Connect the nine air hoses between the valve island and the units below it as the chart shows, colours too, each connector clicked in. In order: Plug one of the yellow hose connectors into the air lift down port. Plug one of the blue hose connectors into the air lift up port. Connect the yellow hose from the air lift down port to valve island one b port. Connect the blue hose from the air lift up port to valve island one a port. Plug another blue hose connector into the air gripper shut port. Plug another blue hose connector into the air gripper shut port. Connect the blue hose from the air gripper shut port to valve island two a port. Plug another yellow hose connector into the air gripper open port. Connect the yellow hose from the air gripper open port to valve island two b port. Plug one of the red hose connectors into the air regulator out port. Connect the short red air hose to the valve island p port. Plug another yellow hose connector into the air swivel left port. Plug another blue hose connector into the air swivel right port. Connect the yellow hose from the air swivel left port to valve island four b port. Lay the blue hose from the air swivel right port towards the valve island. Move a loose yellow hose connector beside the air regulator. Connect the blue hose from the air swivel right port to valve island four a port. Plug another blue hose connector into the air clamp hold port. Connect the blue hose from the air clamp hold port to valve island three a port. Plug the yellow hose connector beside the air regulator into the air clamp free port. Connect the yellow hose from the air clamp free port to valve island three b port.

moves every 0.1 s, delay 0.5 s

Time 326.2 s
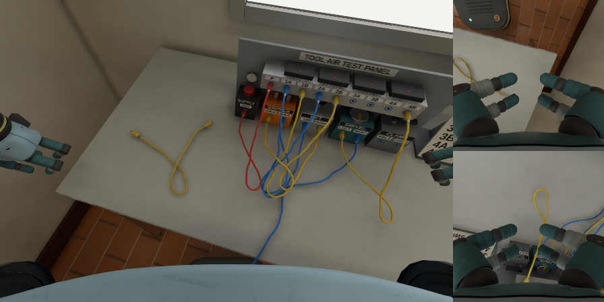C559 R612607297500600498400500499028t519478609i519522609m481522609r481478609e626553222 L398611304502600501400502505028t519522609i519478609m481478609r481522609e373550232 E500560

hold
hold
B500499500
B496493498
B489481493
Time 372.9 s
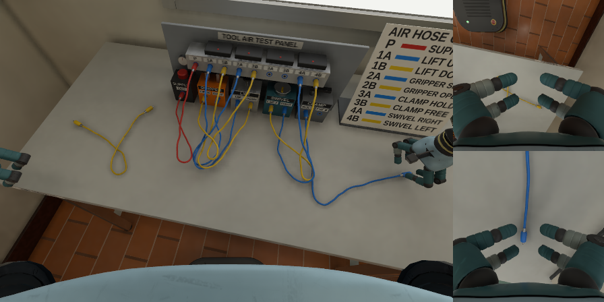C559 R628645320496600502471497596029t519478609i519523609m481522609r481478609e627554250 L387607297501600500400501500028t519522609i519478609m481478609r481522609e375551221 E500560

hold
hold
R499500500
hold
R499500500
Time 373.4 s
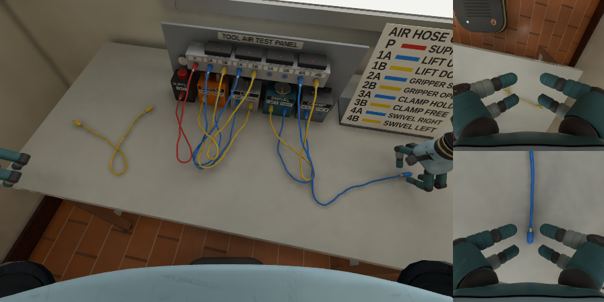C559 R629648318497600500476500597029t519478609i519523609m481522609r481478609e627555251 L387607296501600500400501500028t519522609i519478609m481478609r481522609e375551221 E500560

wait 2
R497511501500502500500t500505500i500495500m500495500r500505500
R495521503500503500500
R495528503500503500500t500505500i500495500
R497527503t500505500i500495500m500495500r500505500
R498522501500501500500t500505500i500495500m500495500r500505500
R499517500t500505500i500495500r500505500
R500511499t500505500i500495500m500495500r500505500
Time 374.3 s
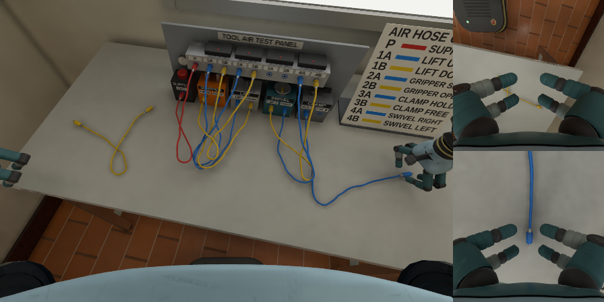C559 R629648318497600500477500597027t519478609i519522609m481522609r481478609e627555252 L387607296501600500400501500028t519522609i519478609m481478609r481522609e375551221 E500560

R500509499t500505500i500495500m500500501r500499501
Rt500504501i500496501m500501501
Rt500504501i500496501
Rt500504501i500496501
R500507499t500504501
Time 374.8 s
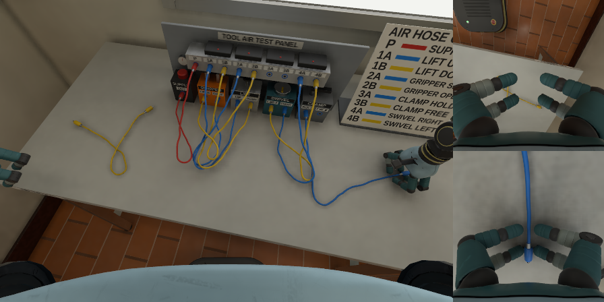C559 R628657320497600499479500598011t519487609i519514609m481514608r481486608e625558257 L387607296501600500400501500028t519522609i519478609m481478609r481522609e375551221 E500560

R500504499t500501500i500499500m500499501r500501501
R500500499t500504497i500493495m500493496r500507496
R500493499t500507494i500487491m500487492r500513492
R500486499t500509493i500486489m500486490r500514490
R500475499
R500469499
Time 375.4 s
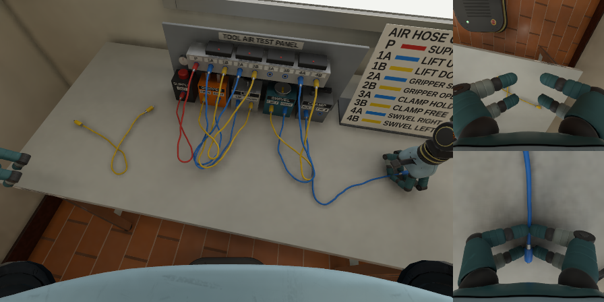C559 R628658321497600500479499598000t519494608i519509608m481514607r481486607e626558259 L387607297501600500400501500028t519522609i519478609m481478609r481522609e376551222 E500560

R499468499m500487491
R500473499
R500481499
R501490499
hold
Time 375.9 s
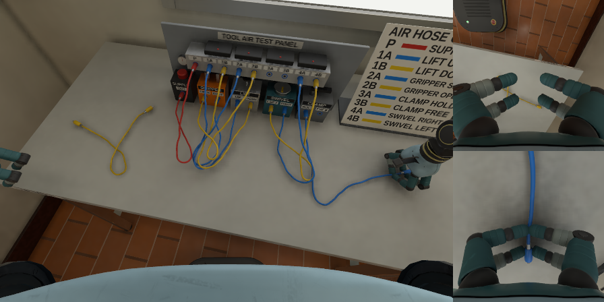C559 R628655320497600499479500598000t519494608i519508608m481512607r481488607e626557256 L387607296501600499400501500028t519522609i519478609m481478609r481522609e375551221 E500560

hold
hold
R490489502500497500500
R479478506500492500500
R461466512500486500500
